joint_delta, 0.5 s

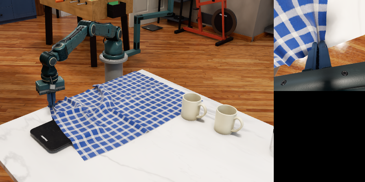R joints 62 66 38 21 78 -72, 269 -589 925, -8 -1 -100, -18 -98 2, 2. Camera 1326 -1128 1613, -62 63 -48, 70 71 2

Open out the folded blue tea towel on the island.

R465496517678349319498
